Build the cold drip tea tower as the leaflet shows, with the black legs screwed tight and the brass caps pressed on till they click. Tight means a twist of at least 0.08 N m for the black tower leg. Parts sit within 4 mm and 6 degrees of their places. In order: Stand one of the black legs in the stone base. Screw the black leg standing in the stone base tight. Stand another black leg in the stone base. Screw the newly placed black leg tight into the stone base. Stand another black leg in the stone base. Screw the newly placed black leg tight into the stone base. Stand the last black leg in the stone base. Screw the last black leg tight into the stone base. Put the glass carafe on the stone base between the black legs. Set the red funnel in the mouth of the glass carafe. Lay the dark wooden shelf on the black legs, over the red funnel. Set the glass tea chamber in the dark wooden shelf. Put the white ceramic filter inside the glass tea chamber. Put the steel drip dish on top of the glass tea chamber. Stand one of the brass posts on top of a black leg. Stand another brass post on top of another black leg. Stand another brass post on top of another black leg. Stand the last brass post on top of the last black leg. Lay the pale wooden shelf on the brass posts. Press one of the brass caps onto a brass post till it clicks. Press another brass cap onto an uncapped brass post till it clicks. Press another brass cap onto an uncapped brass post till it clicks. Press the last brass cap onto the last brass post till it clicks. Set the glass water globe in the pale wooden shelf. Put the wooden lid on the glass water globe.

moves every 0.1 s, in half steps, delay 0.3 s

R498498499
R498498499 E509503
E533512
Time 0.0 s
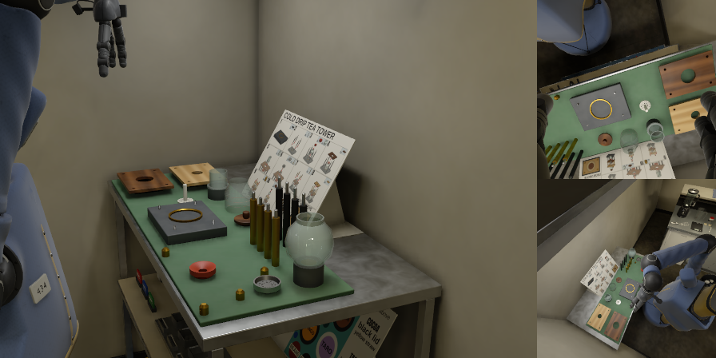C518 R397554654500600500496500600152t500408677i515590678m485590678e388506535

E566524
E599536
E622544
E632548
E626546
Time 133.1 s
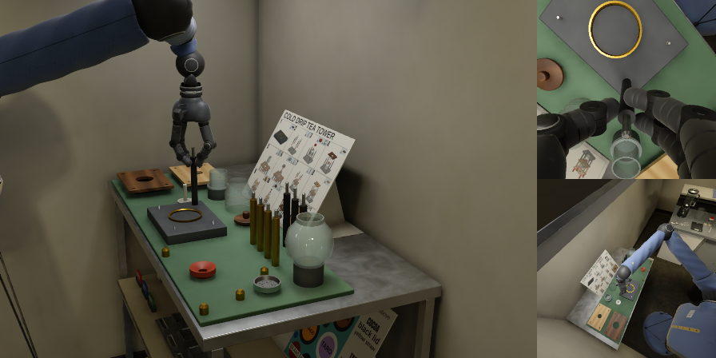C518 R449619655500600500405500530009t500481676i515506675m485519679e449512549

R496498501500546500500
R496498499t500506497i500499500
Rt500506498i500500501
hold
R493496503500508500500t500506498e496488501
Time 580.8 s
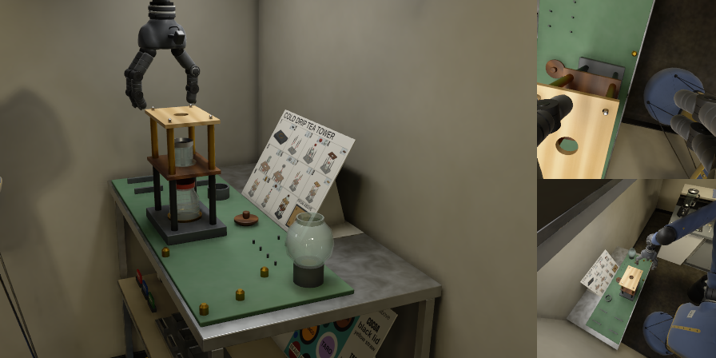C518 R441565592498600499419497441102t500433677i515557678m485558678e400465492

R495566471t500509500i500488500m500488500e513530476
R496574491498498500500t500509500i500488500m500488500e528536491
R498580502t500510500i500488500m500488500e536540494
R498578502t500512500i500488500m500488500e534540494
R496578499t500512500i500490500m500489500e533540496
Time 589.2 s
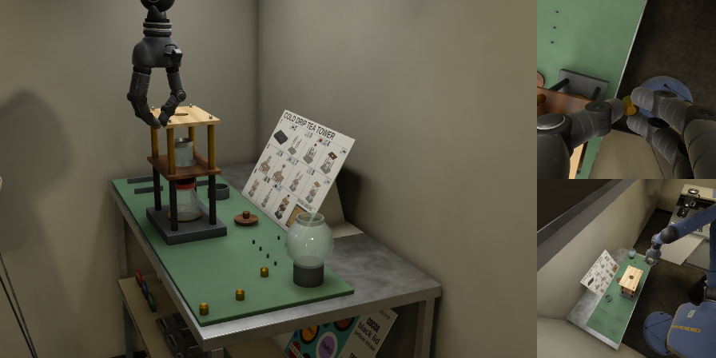C518 R440569582495600497420495441004t500487676i515514678m485512677e403474484

R508494577500518500500t500511496i500489496m500492497e515478562
R508502567500516500500t500513494i500488495m500491496e527498550
R506506556502512498500t500515494i500486495m500490496e528504538
R501510547502508498500t500513494i500488495m500491496
R498516534t500511495i500489496m500492497
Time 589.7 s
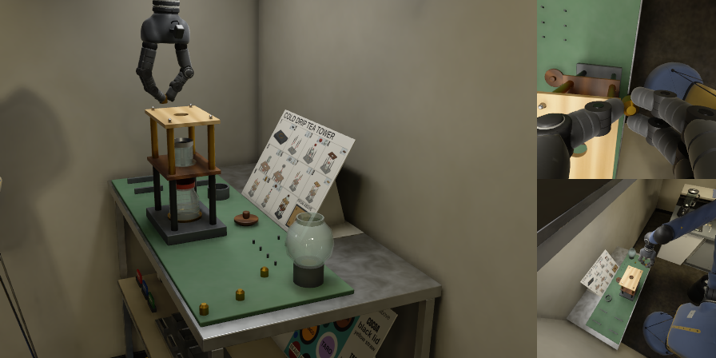C518 R443562600494600496410493456004t500486676i515514678m485512677e401459504

R498520522500502500500t500510496i500490496m500493497
R498518512
R499512508
R497504504502500498500
hold
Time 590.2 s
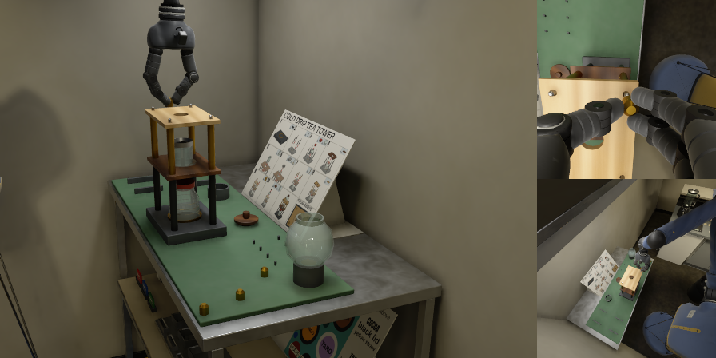C518 R443567608494600497409494460004t500486676i515514678m485512677e406461510

hold
hold
hold
R496502501
R494508499
R496510499
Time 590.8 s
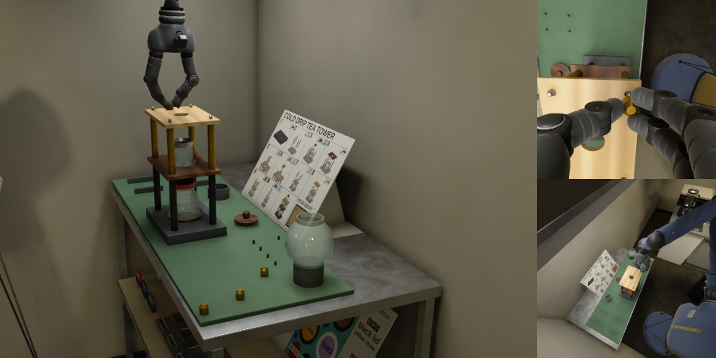C518 R443568609495600498409495460004t500486676i515514678m485512677e407461509

R498508500
R498508502
R496510501
R496508501
R498506502
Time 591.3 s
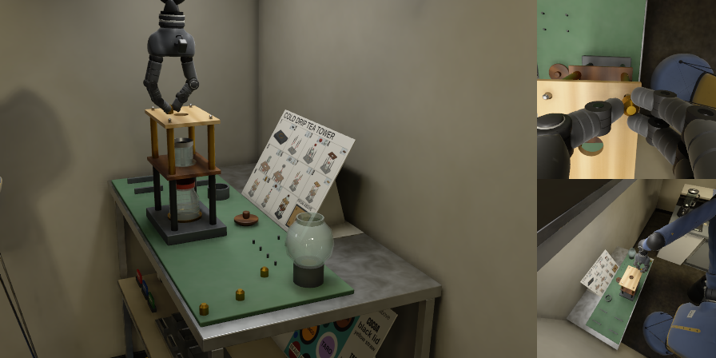C518 R443571608495600498409494460004t500486676i515514678m485512677e408463509

R497504504
R497504504
R496502501
R496502501
R498502502
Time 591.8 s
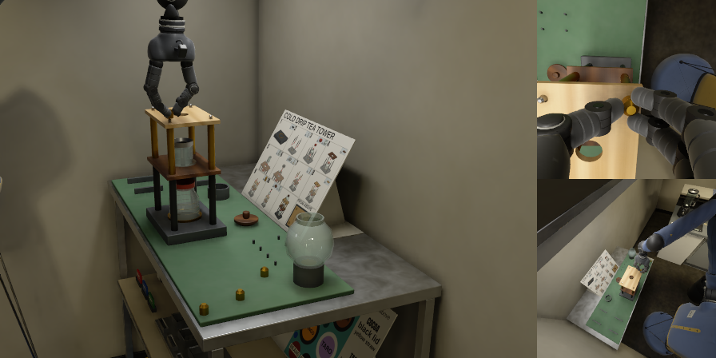C518 R443574608495600498409495460004t500486676i515514678m485512677e409464509

R498502502
R498502502
R498502502
R498502502e500500502
R498502502
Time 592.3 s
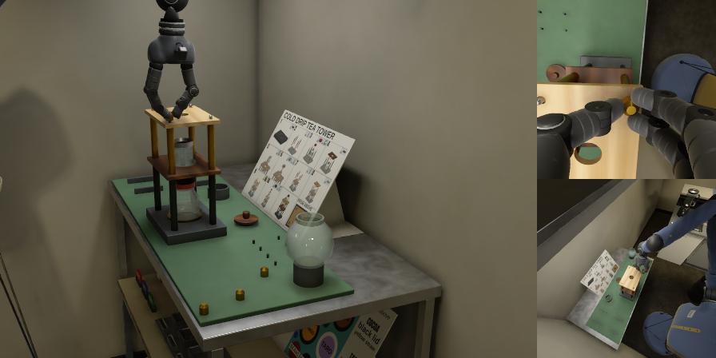C518 R443575608495600498409495460004t500486676i515514678m485512677e410465508

R495500503
R496502501
hold
R498502502
R498502502
